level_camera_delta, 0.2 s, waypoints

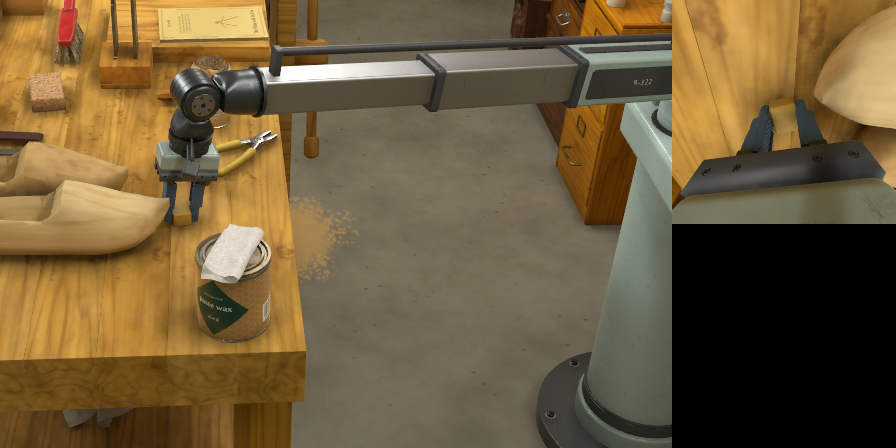R -209 1055 1547, -13 99 -4, -94 -14 -30, 33. Camera 1074, 3 57 82, 100 -5 0

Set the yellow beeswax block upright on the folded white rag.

R501490500500500500497
